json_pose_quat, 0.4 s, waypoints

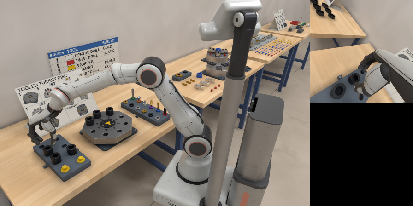R 750 221 113, -1 -1 -100, 97 25 -1, 54, tips 21 29 177, 33 105 178, 9 104 178, -14 57 94, -30 55 84. Base. Camera -131 803 855, 39 -78 -50, -89 -45 1
{"arm": {"position": [0.750, 0.221, 0.113], "rotation": [0.001, -0.611, -0.792, 0.006], "gripper": 0.054, "thumb": [0.021, 0.029, 0.177], "index": [0.033, 0.105, 0.178], "middle": [0.009, 0.104, 0.178], "ring": [-0.014, 0.057, 0.094], "little": [-0.030, 0.055, 0.084]}, "base": [0.000, 0.000, 0.000]}

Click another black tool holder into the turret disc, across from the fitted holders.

{"arm": {"position": [0.749, 0.220, 0.059], "rotation": [0.002, -0.611, -0.792, 0.005], "gripper": 0.055}}
